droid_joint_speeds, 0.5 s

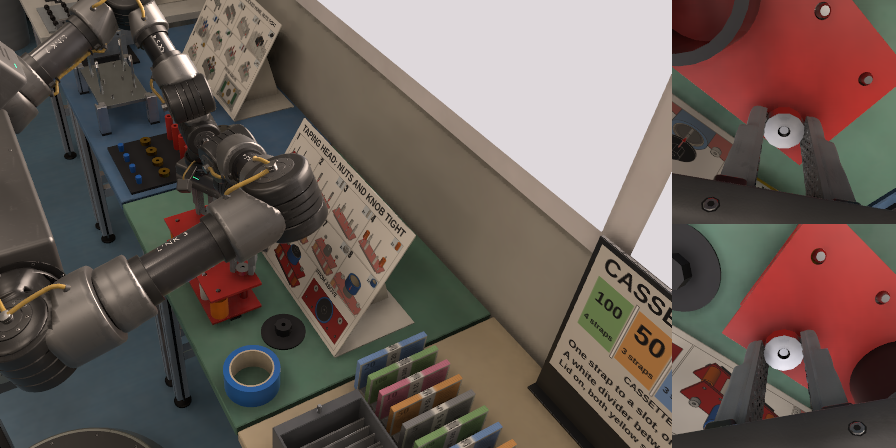R joints 107 3 -108 104 -69 13 139, 457 -22 104, 0 1 -100, -79 61 1, 26. L joints 118 19 -127 119 -54 11 -145, 456 168 102, 0 0 -100, -51 86 0, 27. Torso joints 691. Camera 105 -903 1064, 40 63 -66, 87 -49 6

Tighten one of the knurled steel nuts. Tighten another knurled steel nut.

[0.03, -0.02, -0.04, 0.00, 0.05, 0.02, -0.34, 0.65, -0.01, 0.00, 0.02, 0.00, -0.03, 0.00, 0.36, 0.62, -0.001]
